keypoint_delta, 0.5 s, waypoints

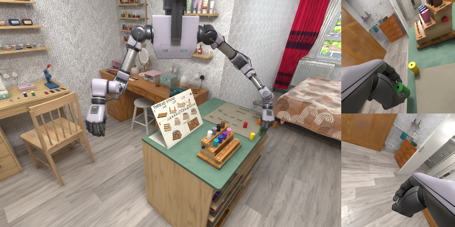R -319 503 687, 0 100 0, -1 0 -100, 3, tips 15 37 125, 21 56 125, 5 55 125, -12 57 122, -30 57 109. L 662 697 1035, 1 100 0, 22 0 98, 21, tips 15 -30 124, 22 -67 125, 5 -65 125, -11 -41 60, -27 -37 55. Base. Camera 1510, 1 49 87, 100 -2 0

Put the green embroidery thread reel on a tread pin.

R500500500500499505500499496t499501499i500500500m500501501r500500500l500500500 L501478500494500486500500514t501490498i500504499m500505498r500499497l500498497 B500500500
